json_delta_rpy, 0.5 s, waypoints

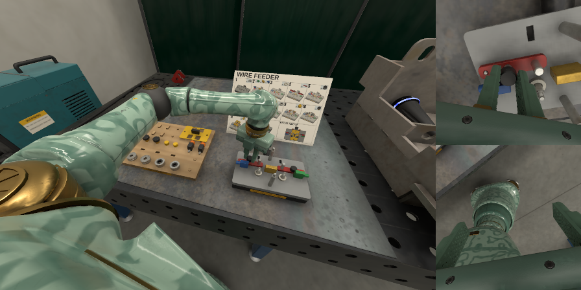R 335 -195 333, 0 0 -100, 0 -100 0, 110. L 507 153 87, 0 -1 -100, -7 -100 1, 21. Base. Head 35 44. Camera 147 47 494, 59 41 -70, 57 -82 0

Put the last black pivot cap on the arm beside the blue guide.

{"right": {"position": {"x": -0.1, "y": 0.3, "z": 0.1}}, "left": {"position": {"x": -0.1, "y": -0.2, "z": -20.7}, "rotation": {"roll": -0.1, "pitch": -0.1, "yaw": 0.0}, "grip": 0.11}, "base": {"forward": 0.1, "left": 0.0, "turn_left": 0.0}}
